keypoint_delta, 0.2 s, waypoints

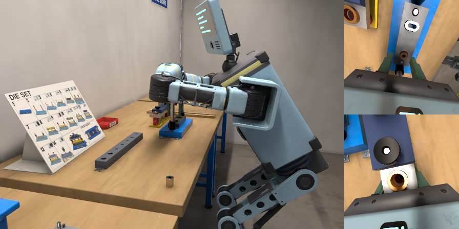R -33 402 1676, -12 88 -46, -97 0 25, 56. L 16 325 1390, 0 100 0, 97 0 -26, 46. Base. Camera 420, 0 23 97, 100 -2 0

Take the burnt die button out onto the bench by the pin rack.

R501499503488500501508500498 L500500500 B500500500
